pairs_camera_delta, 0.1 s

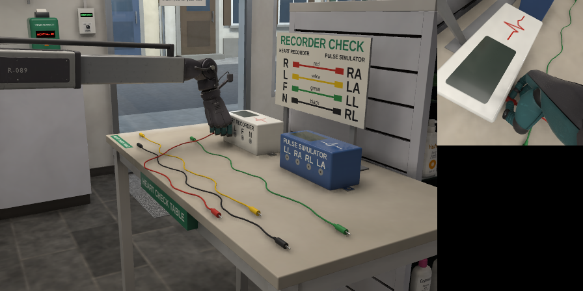R 16 -39 1616, 2 68 73, 41 67 -62, 0, tips 17 38 104, 19 57 103, 7 33 70, -8 29 64, -17 31 57. Base. Camera 1270, 0 -96 -27

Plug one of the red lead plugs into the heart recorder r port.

position x=+5 y=-2 z=+3 rotation rx=+0.0 ry=-0.1 rz=-0.1 thumb thumb_x=+4 thumb_y=+19 thumb_z=-15 index index_x=+4 index_y=-17 index_z=-12 middle middle_x=+0 middle_y=+0 middle_z=+0 ring ring_x=-1 ring_y=+0 ring_z=-2 little little_x=+1 little_y=+0 little_z=+1 | base forward=+0 left=+0 turn_left=+0.0
